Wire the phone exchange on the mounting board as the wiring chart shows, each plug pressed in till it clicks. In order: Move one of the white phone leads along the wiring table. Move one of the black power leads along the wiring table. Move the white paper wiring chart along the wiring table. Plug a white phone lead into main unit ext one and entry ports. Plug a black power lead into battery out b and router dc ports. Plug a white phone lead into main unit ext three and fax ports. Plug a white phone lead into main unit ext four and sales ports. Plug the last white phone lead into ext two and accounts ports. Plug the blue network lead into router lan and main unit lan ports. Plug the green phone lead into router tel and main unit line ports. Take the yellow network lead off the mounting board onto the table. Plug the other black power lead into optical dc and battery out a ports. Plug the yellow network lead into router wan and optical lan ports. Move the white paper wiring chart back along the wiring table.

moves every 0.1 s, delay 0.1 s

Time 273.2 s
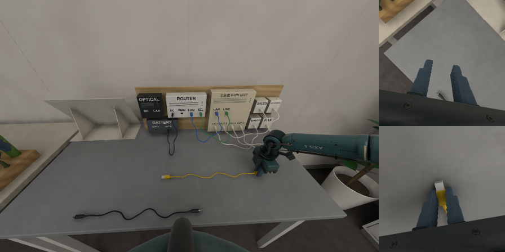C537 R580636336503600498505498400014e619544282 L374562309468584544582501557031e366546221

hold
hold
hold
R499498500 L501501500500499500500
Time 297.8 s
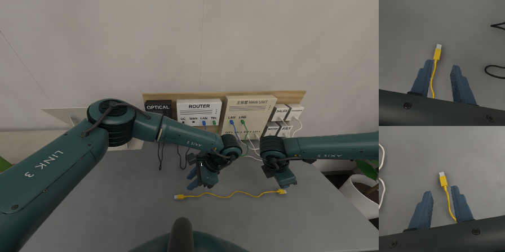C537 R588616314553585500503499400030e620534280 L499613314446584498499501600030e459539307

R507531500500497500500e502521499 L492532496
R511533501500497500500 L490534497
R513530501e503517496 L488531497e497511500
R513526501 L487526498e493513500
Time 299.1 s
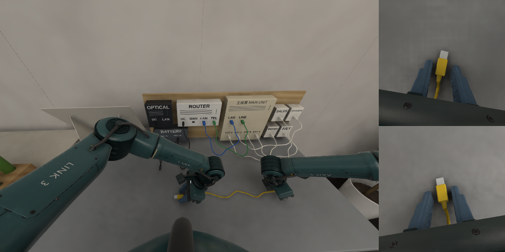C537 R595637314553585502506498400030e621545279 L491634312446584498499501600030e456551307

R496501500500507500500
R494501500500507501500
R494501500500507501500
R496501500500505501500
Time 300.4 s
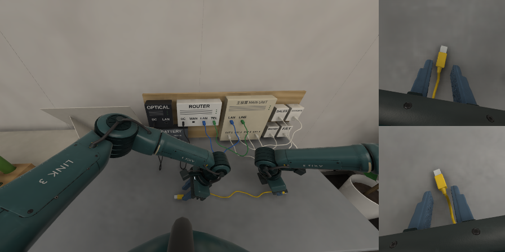C537 R589630314552585494492498400030e618544283 L495627312446584498499501600030e458547307

R490483500 L510483501
R495491500 L505491500
hold
hold
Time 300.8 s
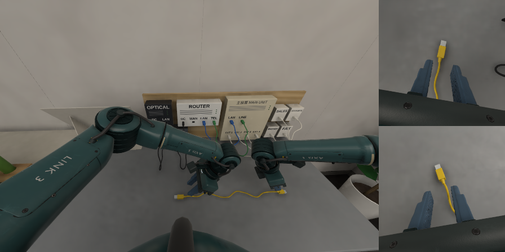C537 R585622315552585494492498400030e617541284 L500620312446584498499501600030e461543307

hold
hold
R503502500500498503500 L497505501
R506503500500496507500 L494511501
R510503499501495512500 L492516500
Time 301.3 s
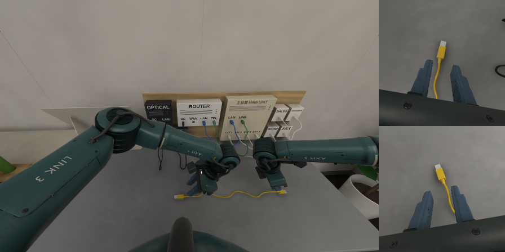C537 R585622315550587495494498400030e618541283 L499621312446584498499501600030e460544306

R512504499500494514500 L490518499
R513507499500494514500 L489518499
R513511500500494513500 L489517499
R512518500500496509500 L491515499
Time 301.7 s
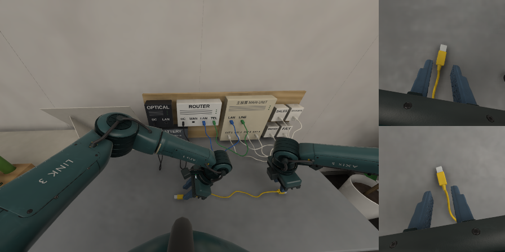C537 R590624314532595499503498400030e626541270 L495628312446584498499501600030e458547307

R510524500500498504500 L492512500
R507522501 L493510500
R504516501 L495508500
R502509500
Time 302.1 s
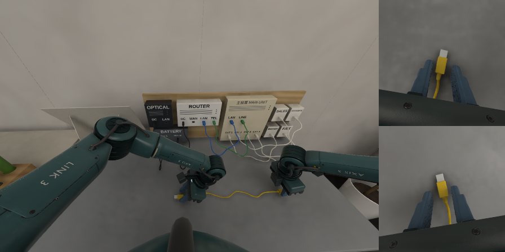C537 R594633314526597500506498400030e628544265 L491634312446584498499501600030e456550307

L500501500
hold
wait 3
R500500501
hold
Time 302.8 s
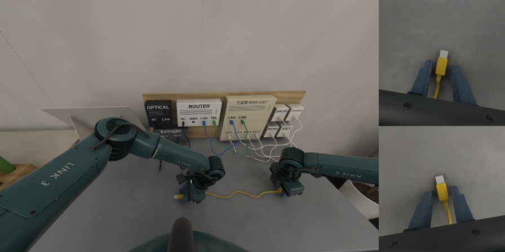C537 R594635314526597500506498400030e628544266 L491634312446584498499501600030e456551307

hold
hold
R499500500500500501470 L500500500500500500470
hold
hold
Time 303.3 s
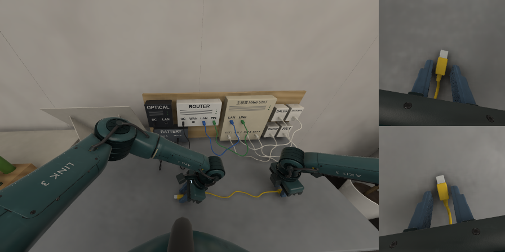C537 R594635315525597500506498400027e628544266 L491634312446584498499501600024e456551307

hold
R501500500
hold
R500493500 L500493500
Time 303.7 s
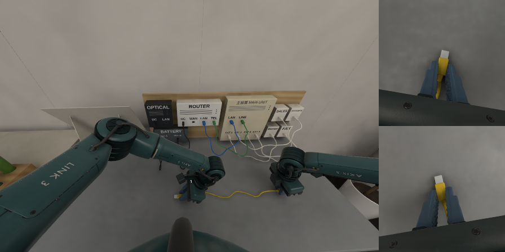C537 R594635315525597500506498400014e628544266 L491634312446584498499501600014e456551307

R500481500 L499482501500501500500
R500469501500496499500 L499471501500504500500
R500459501500491498500 L498463502500509500500
R495460504500487497500 L496463503500514500500
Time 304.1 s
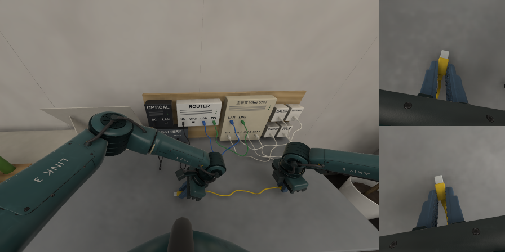C537 R594627315525597501509498400014e629543263 L491627312446584500502501600014e454546308

R485469510501484497500 L495468504500517500500
R475478517501482497500e491490521 L492475510500518501500
R469484521501482497500e486490530 L489480517500518501500
R466487522501482497500e483490533 L487484522500518500500
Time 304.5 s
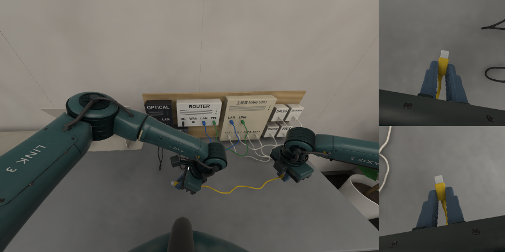C537 R588613319528596508531499405014e629539265 L489613315447584513526501597014e449535308

R465487522501482497500 L486486524500518500500
R463487522502482498500 L486486525500518500500
R461488522502482498500 L487487525500518500500
R460488523502482498500 L488486526500518500500
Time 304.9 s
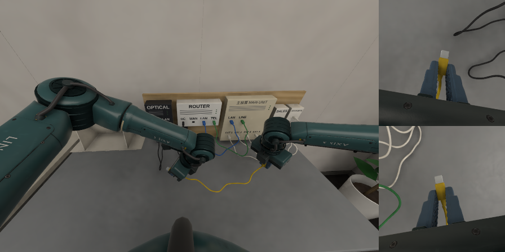C537 R573607328529594518556498417014e621535279 L484606325453584527551501586014e441527308

R459487524502482498500 L488487526500518500500
R458487524502481498500 L489487526500518500500
R458486523503481499500e472489523 L491485525500518500500
R458487523503482499500 L492485525500518500500
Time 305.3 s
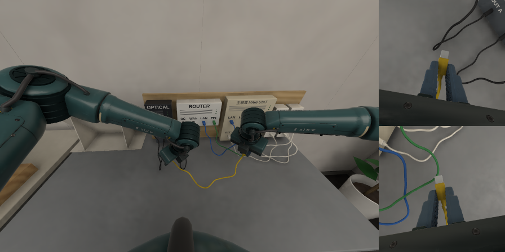C537 R556601338526592528577498436014e609532292 L479600336462584539573501568014e431522306

R457487522503482499500 L492486526501518500500
R456487521503482499500 L492487527501518500500
R455487521503482499500 L492487526500518500500
R454487521503482499500 L492487526500518500500
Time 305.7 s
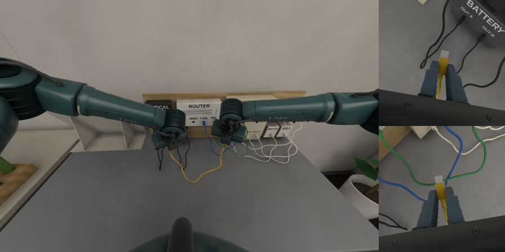C537 R537596348519591538591498459014e597528301 L476594348474584548589501546014e422519303

R454488521503482500500 L493487526500518500500
R458488521503482500500 L494488525500518500500
R461488521503483500500 L495489523500517500500
R468491520503485500500 L497491520501515500500
